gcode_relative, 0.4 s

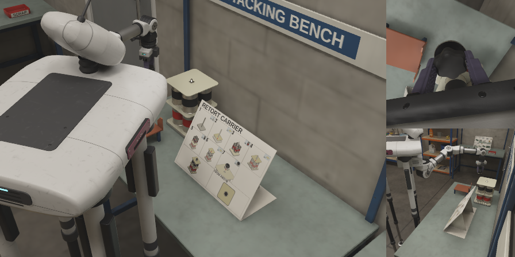R 882 136 1070, 3 6 -100, 100 -1 3, 46. Base. Camera -739 -572 2040, 77 24 -60, 29 -96 0

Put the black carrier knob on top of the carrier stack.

G91 G1 X5.8 Y-91.5 Z19.3 A-3.1 B1.7 C14.7 S35.8
